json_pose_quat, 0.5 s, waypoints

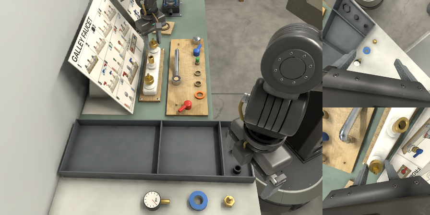R 537 -423 78, 0 0 -100, 98 18 0, 46. L 603 250 239, 0 0 -100, 0 100 0, 110. Camera 838 406 761, -22 -58 -78, -90 42 -7
{"right": {"position": [0.537, -0.423, 0.078], "rotation": [0.001, -0.640, -0.768, -0.001], "gripper": 0.046}, "left": {"position": [0.603, 0.250, 0.239], "rotation": [0.000, 0.000, -1.000, 0.000], "gripper": 0.110}}

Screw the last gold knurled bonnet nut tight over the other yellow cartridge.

{"right": {"rotation": [0.001, -0.641, -0.767, -0.001], "gripper": 0.045}, "left": {"position": [0.602, 0.250, 0.239], "rotation": [0.000, 0.001, -1.000, 0.000]}}
